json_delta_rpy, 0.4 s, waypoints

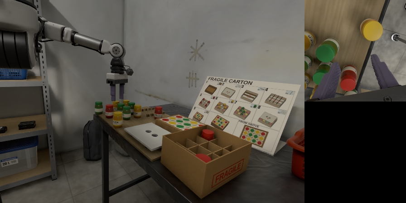R 603 163 141, 0 0 -100, -87 -50 0, 54. Base. Camera 300 -546 302, 58 79 -22, 81 -58 6

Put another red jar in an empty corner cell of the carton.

{"arm": {"position": {"x": -3.5, "y": 82.3, "z": -12.8}, "rotation": {"roll": 0.0, "pitch": 0.1, "yaw": 12.4}}}
